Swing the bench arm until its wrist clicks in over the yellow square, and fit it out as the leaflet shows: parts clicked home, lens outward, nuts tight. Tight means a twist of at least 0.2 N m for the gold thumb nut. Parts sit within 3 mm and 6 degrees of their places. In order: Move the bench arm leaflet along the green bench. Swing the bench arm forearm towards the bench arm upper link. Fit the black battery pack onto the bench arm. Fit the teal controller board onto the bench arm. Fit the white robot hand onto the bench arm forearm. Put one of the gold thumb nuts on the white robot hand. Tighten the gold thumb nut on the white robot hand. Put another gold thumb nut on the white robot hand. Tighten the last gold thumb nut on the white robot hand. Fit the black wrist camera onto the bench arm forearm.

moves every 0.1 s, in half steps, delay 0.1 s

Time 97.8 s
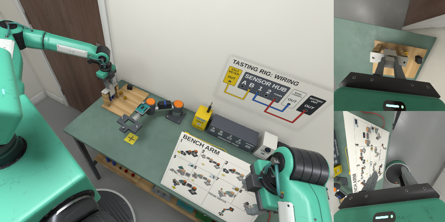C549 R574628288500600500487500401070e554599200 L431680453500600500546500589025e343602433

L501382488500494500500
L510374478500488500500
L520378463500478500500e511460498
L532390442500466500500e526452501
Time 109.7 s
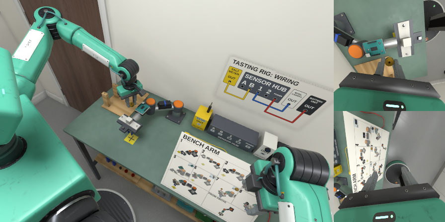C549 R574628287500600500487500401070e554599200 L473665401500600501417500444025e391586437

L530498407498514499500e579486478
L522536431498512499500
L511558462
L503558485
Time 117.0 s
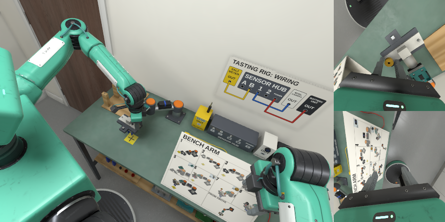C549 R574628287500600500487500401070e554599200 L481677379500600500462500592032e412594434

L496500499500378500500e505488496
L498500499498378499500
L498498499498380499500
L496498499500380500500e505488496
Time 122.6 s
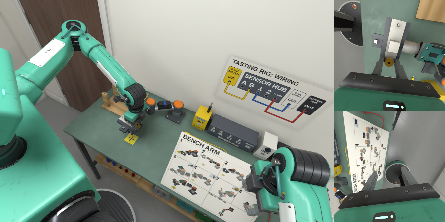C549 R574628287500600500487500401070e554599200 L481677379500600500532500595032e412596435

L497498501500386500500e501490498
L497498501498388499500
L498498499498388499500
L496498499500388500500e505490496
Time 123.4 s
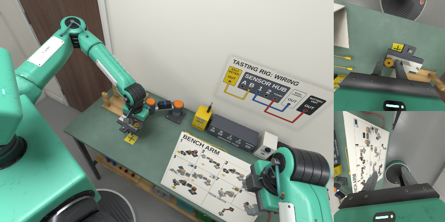C549 R574628287500600500487500401070e554599200 L481677379500600500402500522032e413592434

L497498501498388499500e503486495
L496498499500400500468
L496498499500480500500
L497498501500564500500
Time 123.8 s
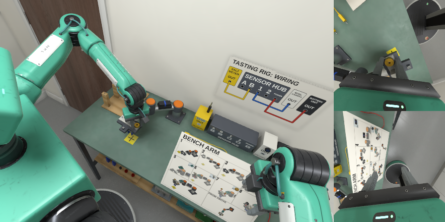C549 R574628287500600500487500401070e554599200 L481677379500600501412500452025e414590433

L497500501500606500500
L497500501500614500500e502510501
L497500501502612501500
L496500499503614499500
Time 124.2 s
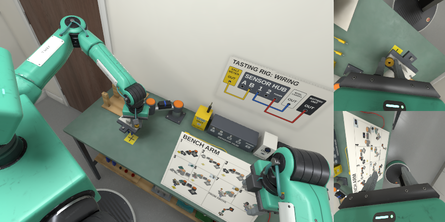C549 R574628287500600500487500401070e554599200 L481677379500600500403500525024e413592434

L496500499500612500500
L496500499500612500500e502512501
L496500499500614500500
L496500499500614500500
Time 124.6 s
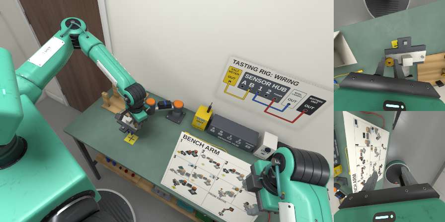C549 R574628287500600500487500401070e554599200 L481677379500600500452500588024e412594435

L496500499503614499500e502508501
L497500501503614499500
L497498501502614501500
L497498501502614501500e502508501
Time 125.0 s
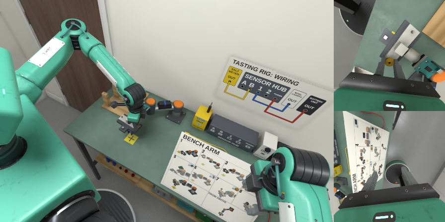C549 R574628287500600500487500401070e554599200 L481677379500600500534500594024e412596435

L497498501500612500500
L497498501501614498500e499506502
L497498501501614498500
L497498501501612498500
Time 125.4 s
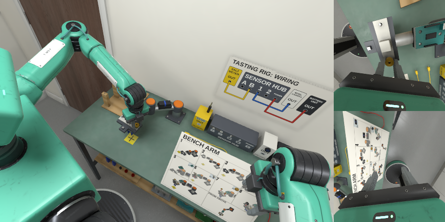C549 R574628287500600500487500401070e554599200 L481677379500600499592500538024e412598435

L497498501503614499500e502506501
L499498502503612499500
L499498502501614498500
L497498501501614498500e500504500
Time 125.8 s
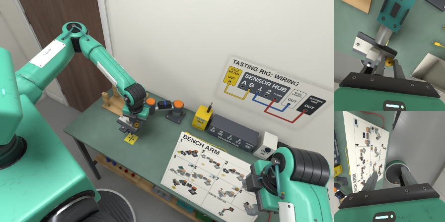C549 R574628287500600500487500401070e554599200 L481677379499600500590500457024e412600436

L497498501501614498500
L497498501501614498500
L497498501501612498500e499504502
L497498501501614498500
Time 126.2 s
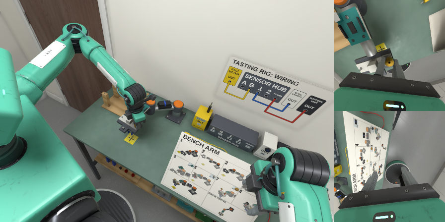C549 R574628287500600500487500401070e554599200 L481677379500600500529500404024e412600436

L498498499501614498500
L498498499503606499500
L497498501503566499500
L497498501500524500500
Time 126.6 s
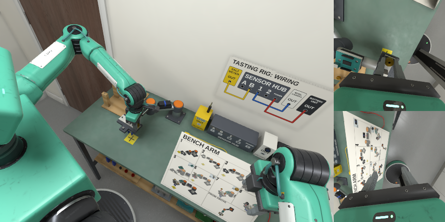C549 R574628287500600500487500401070e554599200 L481677379500600500459500409024e412602436

Le505492496
hold
hold
L497498501500454500510
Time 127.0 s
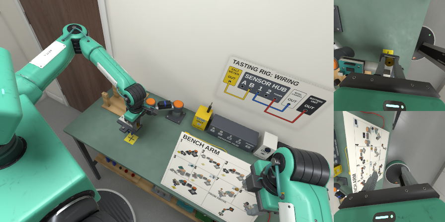C549 R574628287500600500487500401070e554599200 L481677379500600500450500414024e412601436

L497498501500408500508
L497498501500388500500
L497500501500388500500e504494498
L496500499500386500500
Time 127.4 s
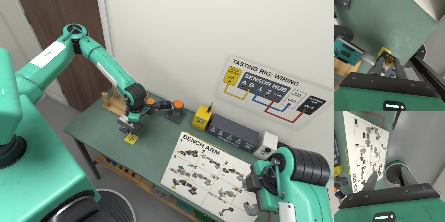C549 R574628287500600500487500401070e554599200 L481677379500600500512500401032e412600436

L497498498498388499500
L497498498498388499500e501496498
L497498501498386499500
L497498501500386500500
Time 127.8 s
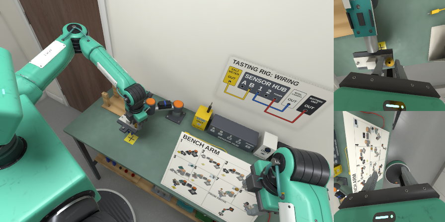C549 R574628287500600500487500401070e554599200 L481677379500600500581500441032e412599436

L497500501500386500500e504494498
L497500501498388499500
L497498501498386499500
L497498498498388499500e505492496
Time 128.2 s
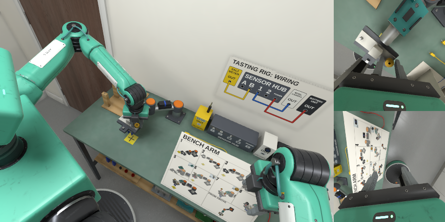C549 R574628287500600500487500401070e554599200 L481678379500600500599500511032e412598435

L497498498500388500500
L497498501500386500500
L497500501498386499500e501494498
L497498501498388499500
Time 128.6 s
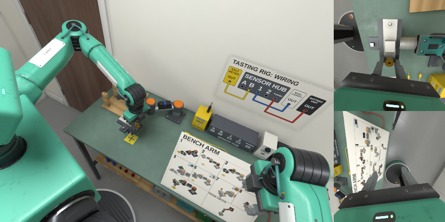C549 R574628287500600500487500401070e554599200 L481678379500600500549500587032e412596435

L496498499500388500500
L497498498500388500500
L498498499500386500500e505490496
L497498501498386499500
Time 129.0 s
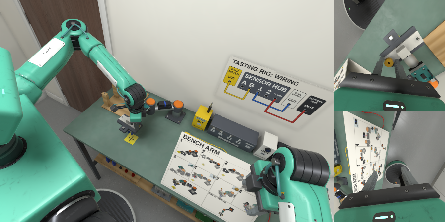C549 R574628287500600500487500401070e554599200 L481677379500600500470500595032e413595434

L497498501498386499500
L496500499500388500500e505490496
L497500501500388500500
L497498501500386500500
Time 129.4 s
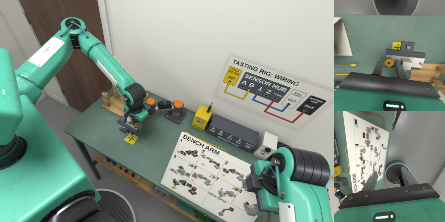C549 R574628287500600500487500401070e554599200 L481678379500600500409500541032e413593434

L497498501498386499500e502490497
L497498501498388499500
L496498499500404500468
L496498499500478500500
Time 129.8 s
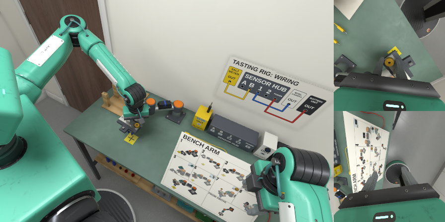C549 R574628287500600500487500401070e554599200 L481677379500600500405500470032e413591433

L498498499500562500500e502506501
L498498499500606500500
L496498499502614501500
L496498499502614501500e501510503
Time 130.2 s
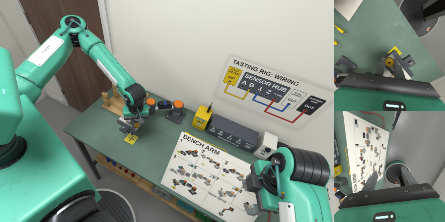C549 R574628287500600500487500401070e554599200 L481677379500600500400500504024e413592434

L496498499500612500500
L497498498500612500500
L497498498500614500500e502508501
L496498499501614498500
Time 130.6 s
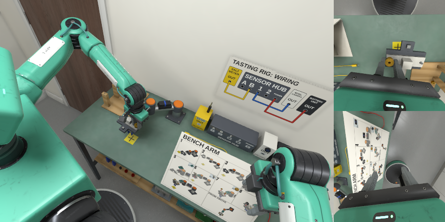C549 R574628287500600500487500401070e554599200 L481678379500600500435500576024e413594434

L496498499503614499500
L496498499503612499500
L496498499502612501500e502506501
L496498499502612501500
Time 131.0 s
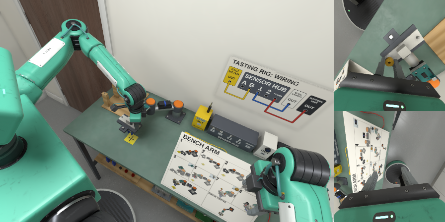C549 R574628287500600500487500401070e554599200 L481678379500600500514500599024e412596435

L497498501502612501500
L497498501501614498500e499506502
L497498501501612498500
L497498501503612499500
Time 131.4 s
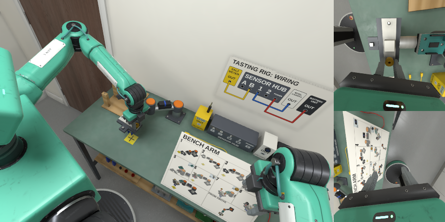C549 R574628287500600500487500401070e554599200 L481678379500600499583500556024e412598435

L497498501503612499500e502506501
L499498502501614498500
L499498502501612498500
L499498502501612498500e504506498
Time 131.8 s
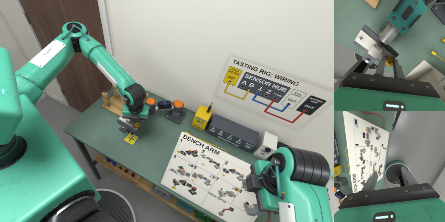C549 R574628287500600500487500401070e554599200 L481678379500600500597500477024e412600436

L499498502501612498500
L499498502501614498500
L499498502503614499500e503500499
L499498502503614499500
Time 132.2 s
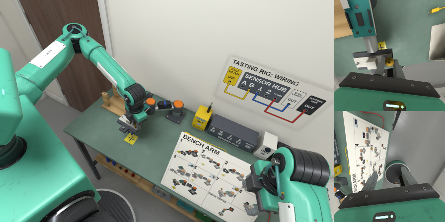C549 R574628287500600500487500401070e554599200 L481678379499600499548500412024e412600436

L497498501501612498500
L497498501501612498500
L497498501501604498500e504500498
L497498501501566498500
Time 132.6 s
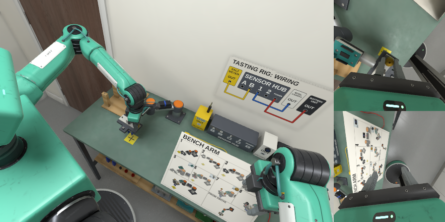C549 R574628287500600500487500401070e554599200 L481678379499600499478499403024e412602436

L497498501501524498500
hold
hold
L498498499501452498510
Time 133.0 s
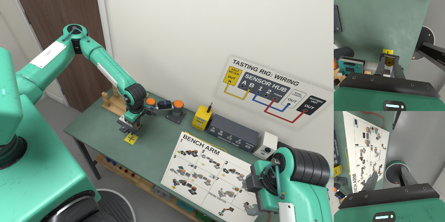C549 R574628287500600500487500401070e554599200 L481678379499600499450499413024e412601436

L498498499501402498508
L497498501500380500500e505492496
L496500499500378500500
L497498501500378500500
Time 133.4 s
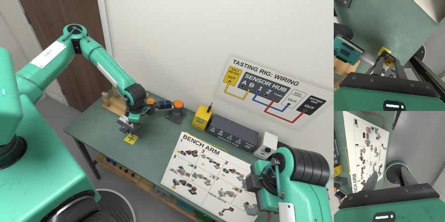C549 R574628287500600500487500401070e554599200 L481678379499600500516500401032e412600436

L497498501498380499500
L497498501498380499500e501494498
L496500499498382499500
L497500498500380500500
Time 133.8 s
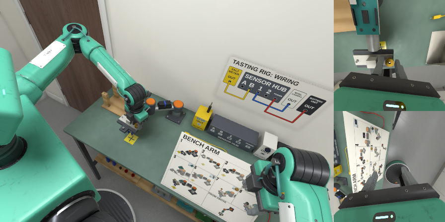C549 R574628287500600500487500401070e554599200 L481678379500600500587500450032e412599436

L497500498500378500500e503498499
L497498501498380499500
L497498501498380499500e502490497
L497498501498378499500
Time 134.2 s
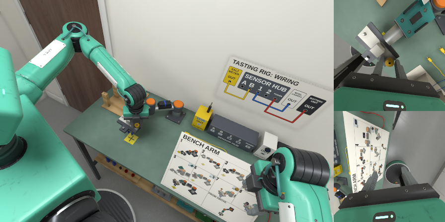C549 R574628287500600500487500401070e554599200 L481678379500600500593500536032e412598435

L497498501500380500500
L496498499500378500500e505492496
L498498499500378500500
L498498499498380499500
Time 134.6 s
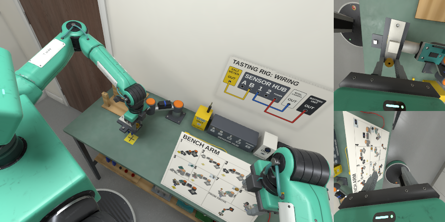C549 R574628287500600500487500401070e554599200 L481678379500600500530500595032e413596435

L497500501498382499500e501494498
L496498499500378500500
L496498499500394500468
L497498501500474500500
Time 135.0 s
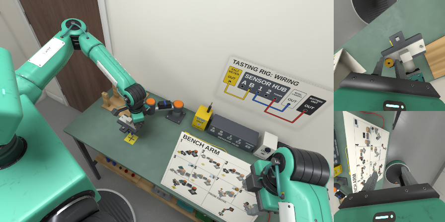C549 R574628287500600500487500401070e554599200 L481678379500600500446500584032e413595435

L497498501500560500500e499502502
L497498501501602498500
L497498501501612498500
L497498501501610498500e499508502
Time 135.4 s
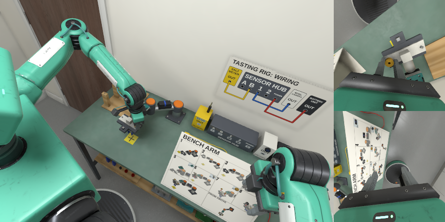C549 R574628287500600500487500401070e554599200 L481678379500600500484500599024e412596435

L498498499502610501500
L498498499503610499500
L497498501501610498500e500504500
L497498501500610500500
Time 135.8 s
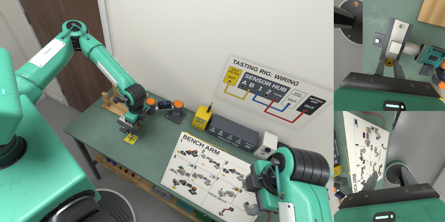C549 R574628287500600500487500401070e554599200 L481678379500600500553500585024e412597435

L497498501500612500500
L497498501501610498500
L496498499501606498500e499506502
L496498499501580498500
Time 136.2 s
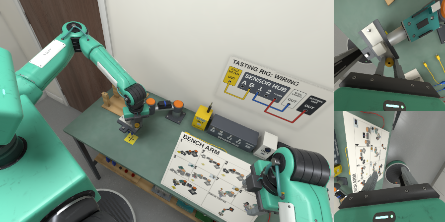C549 R574628287500600500487500401070e554599200 L481678379500600500599500510024e412599436

L496498499500554500500
L496498499500542500500
L497498498500538500500
L497498498500538500500
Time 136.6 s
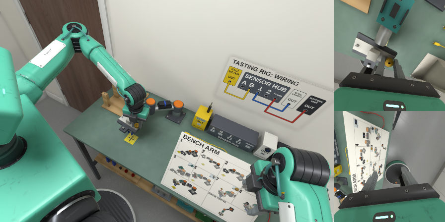C549 R574628287500600500487500401070e554599200 L481678379500600500596500473024e412599436

L496498499500540500500
L496498499500540500500
L496498499502538501500e503498499
L497498501503538499500
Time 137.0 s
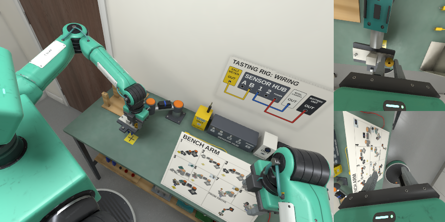C549 R574628287500600500487500401070e554599200 L481678379500600499583500444024e412600436

L498498499500538500500
L497498501500540500500
L497498501500538500500
L497498501501530498500
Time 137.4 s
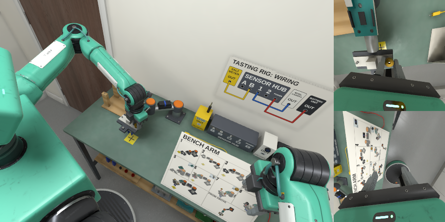C549 R574628287500600500487500401070e554599200 L481678379500600500564500423024e412600436

L497498498501520498500
L497498498500514500500
L497498498500514500500
L498498499500514500500e504496498
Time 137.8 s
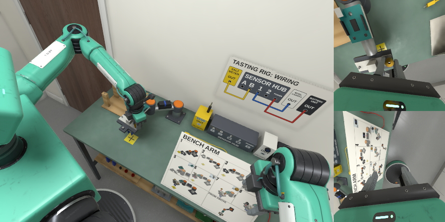C549 R574628287500600500487500401070e554599200 L481678379500600500553500415025e412601436

L498498499500514500500
L497498501500514500500
L497498501500514500500
L497498501500514500500
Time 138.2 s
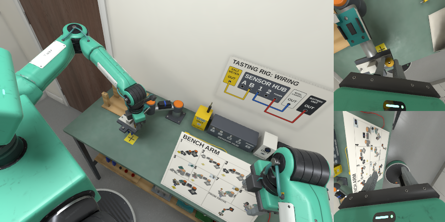C549 R574628287500600500487500401070e554599200 L481678379500600500544500410025e412600436

L496498499500514500500
L496498499500514500500
L497498501500516500500
L497498501500524500500
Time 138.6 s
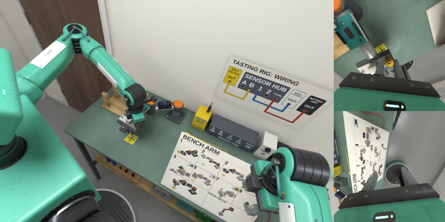C549 R574628287500600500487500401070e554599200 L481678379499600500535500406025e412600436

L497498501501532498500
L497498501501538498500
L496498499500540500500
L496498499500540500500e504500498
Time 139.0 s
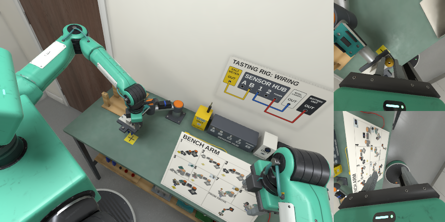C549 R574628287500600500487500401070e554599200 L481678379500600500512500401024e412601436

L497498501500496500500
hold
hold
hold
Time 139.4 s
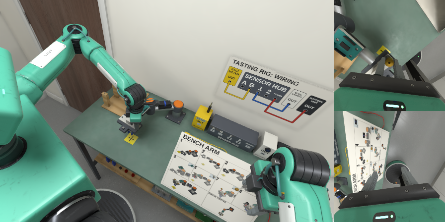C549 R574628287500600500487500401070e554599200 L481678379500600500510500400024e412601436

hold
L497498501500496500510
L497492501
L497470501
L496442502
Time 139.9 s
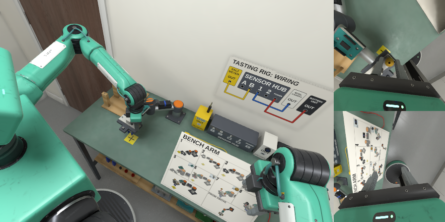C549 R574628287500600500487500401070e554599200 L481677379499600500511500401034e412601436

L491414511501496498500
L485398526500492500500
L472412556500480500500
L462438585500470500504e416478511
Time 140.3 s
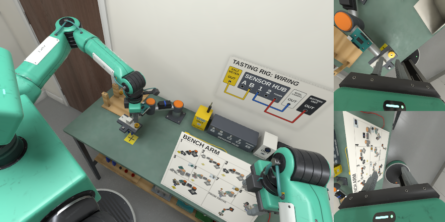C549 R574628287500600500487500401070e554599200 L480658383500600500516500401034e402591437

L454472606500464500500e407496513
L451498614500462500500e407512513
L451512614500462500500e415520508
L451514614500462500504e420522505
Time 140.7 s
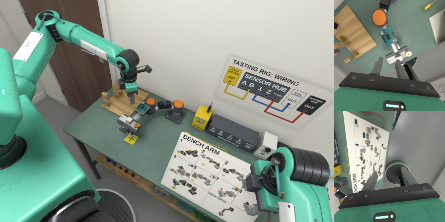C549 R574628287500600500487500401070e554599200 L470654406500600500541500409038e382593439

L452514612502462501500e428524503
L451514614502460501500e438522500
L451516614500460500500e440516496
L452516612501462498504
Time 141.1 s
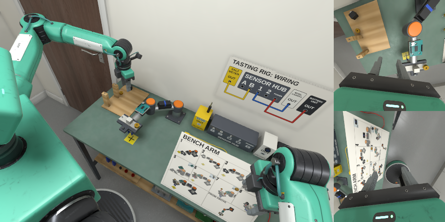C549 R574628287500600500487500401070e554599200 L460657430500600500566500425042e367597439

L453518610503462499500
L453526610502462501500
L455540604500464500500
L457554597500466500500
